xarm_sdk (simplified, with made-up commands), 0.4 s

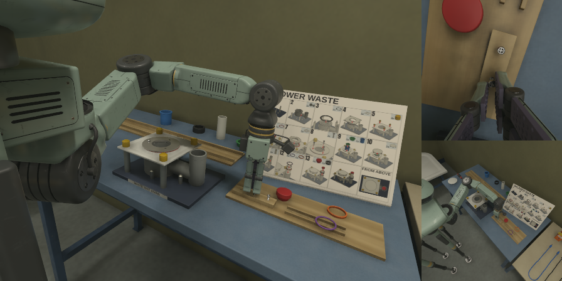R 606 -218 898, 0 0 -100, -97 -26 0, 8. Base. Camera 40 -398 1252, 81 46 -37, 52 -85 7
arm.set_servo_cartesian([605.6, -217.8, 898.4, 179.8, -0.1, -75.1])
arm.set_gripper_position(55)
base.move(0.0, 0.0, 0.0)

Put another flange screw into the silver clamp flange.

arm.set_servo_cartesian([604.7, -183.6, 956.1, 179.8, -0.2, -67.3])
arm.set_gripper_position(0)
base.move(0.0, 0.1, 0.0)
